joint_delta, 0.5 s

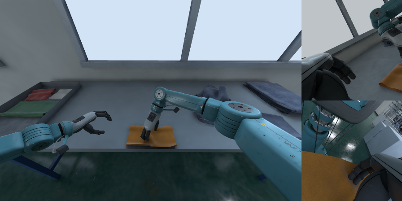R joints 86 9 -89 60 115 -82 -94, 481 -3 17, 1 0 -100, -77 63 -1, 56, tips 15 9 125, 21 80 125, 4 80 125. L joints 50 80 -65 123 51 -7 39, 483 224 88, 26 -49 -83, -81 36 -47, 51, tips 15 -14 125, 21 -80 125, 4 -80 126. Torso joints 238. Base. Head 0 40. Camera 181 0 502, 77 0 -64, 0 -100 0

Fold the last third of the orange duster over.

R488548495632483533566498t501502500i500501500m500500500 L501500499499502500499499t500500500i500500500m500501500
